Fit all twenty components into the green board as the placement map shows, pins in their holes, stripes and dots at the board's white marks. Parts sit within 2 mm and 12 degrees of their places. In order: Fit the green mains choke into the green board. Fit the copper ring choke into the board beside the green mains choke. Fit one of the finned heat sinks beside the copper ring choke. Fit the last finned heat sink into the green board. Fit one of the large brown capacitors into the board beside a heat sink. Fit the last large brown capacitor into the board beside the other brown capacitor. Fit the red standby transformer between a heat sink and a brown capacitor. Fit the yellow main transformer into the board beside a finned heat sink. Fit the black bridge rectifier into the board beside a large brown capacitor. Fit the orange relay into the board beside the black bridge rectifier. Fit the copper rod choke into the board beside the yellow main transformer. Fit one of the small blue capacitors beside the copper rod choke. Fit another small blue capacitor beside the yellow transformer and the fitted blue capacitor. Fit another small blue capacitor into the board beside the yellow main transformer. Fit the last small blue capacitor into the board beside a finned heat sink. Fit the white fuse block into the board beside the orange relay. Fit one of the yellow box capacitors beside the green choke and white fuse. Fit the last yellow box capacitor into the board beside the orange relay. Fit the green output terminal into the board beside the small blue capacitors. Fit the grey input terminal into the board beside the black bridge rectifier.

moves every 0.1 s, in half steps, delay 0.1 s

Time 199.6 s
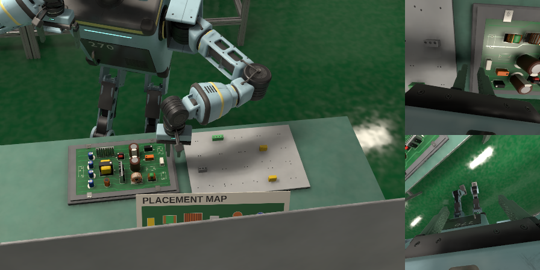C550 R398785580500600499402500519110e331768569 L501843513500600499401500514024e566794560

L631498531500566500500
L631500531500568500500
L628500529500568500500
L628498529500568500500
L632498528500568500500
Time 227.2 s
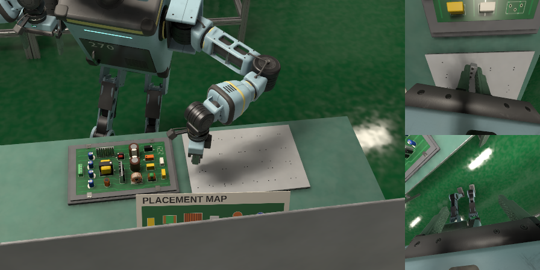C550 R384789575500600499402500519110e315767585 L509843509500600498527502596013e567793560

L421502542502598500500
L419500542502600500500
L423502540500592500500e467502464
L432504535500582500500
L450510526502562500500
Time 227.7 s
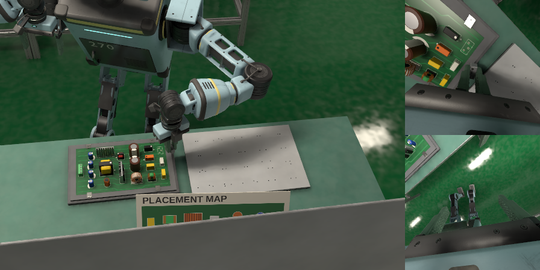C550 R384789575500600499402500519110e315767584 L488844520500600498592500540013e558794551

L471518516502538500500
L486518507500518500500
L496510502
hold
hold
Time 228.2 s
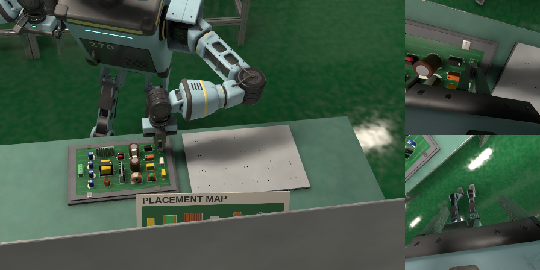C550 R384789575500600499402500519110e315767584 L482847523501600499599500515013e555796549

L500508500
L500516500
L500516500
L500512500
L500510500
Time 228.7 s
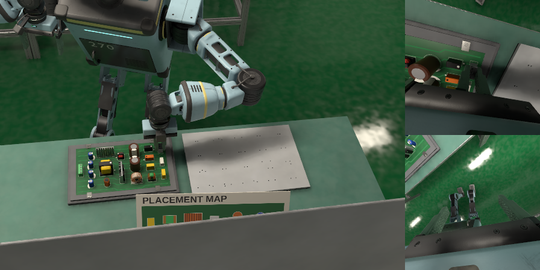C550 R384789575500600499402500519110e315767584 L482850524501600499599500515013e555797549

L500508500
hold
hold
L500502500500502500514
L500502500500500500509
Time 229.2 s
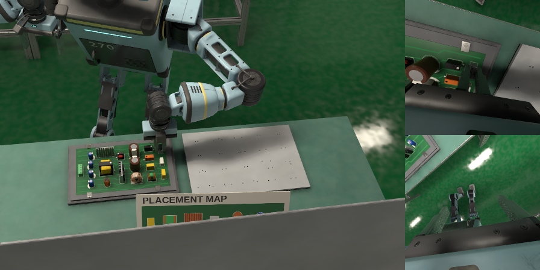C550 R384789575500600499402500519110e315767585 L482851524500600499599500515021e556798549

hold
hold
L500490500
L500470500
L504446502
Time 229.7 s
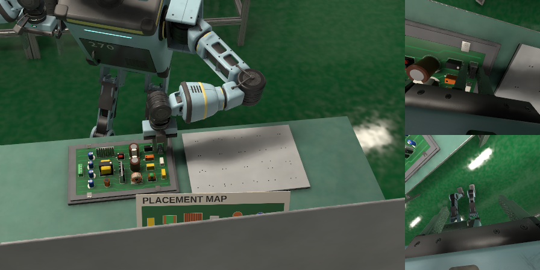C550 R384789575500600499402500519110e315767585 L482848524500600499599500515022e556797549

L512424503
L522412504
L533408508e523454518
L543408511
L553408512
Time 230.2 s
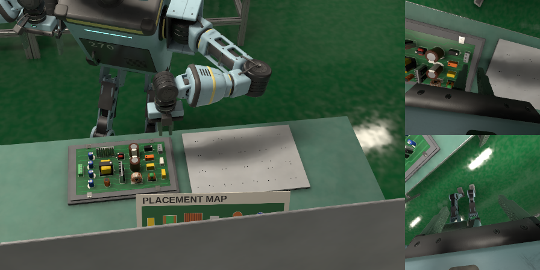C550 R384789575500600499402500519110e315767585 L490825525501600498599500516022e560787553

L561412514
L567418515
L565444515
L559478514
L549514512
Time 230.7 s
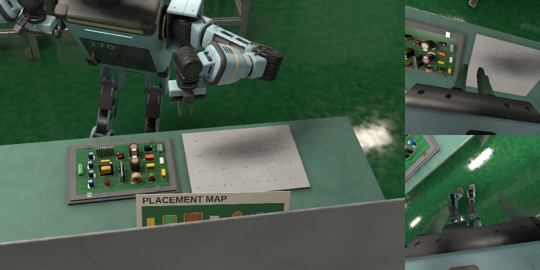C550 R384789575500600499402500519110e315767585 L506808529501600498599500516022e570782564

L541544509
L531554506
L518546505
L510528503
hold
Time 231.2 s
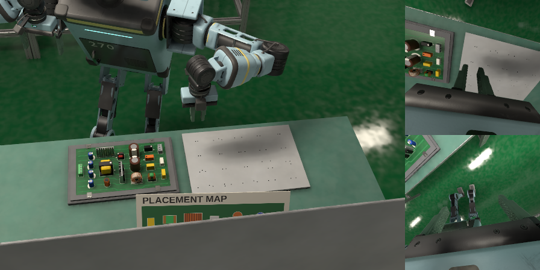C550 R384789575500600499402500519110e315767585 L514819531501600499599499516022e575785573

hold
hold
hold
hold
hold
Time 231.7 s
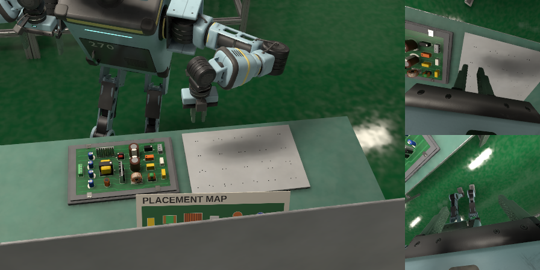C550 R384789575500600499402500519110e315767585 L514819531501600499599499516022e575785573

hold
hold
hold
hold
hold
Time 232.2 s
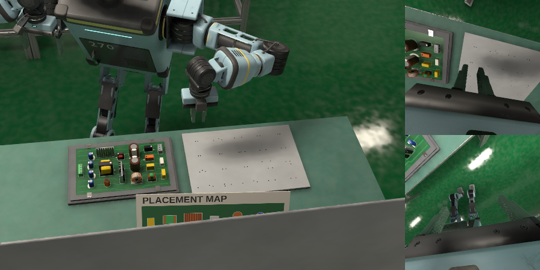C550 R384789575500600499402500519110e315767585 L514819531501600499599499516022e575785573

done
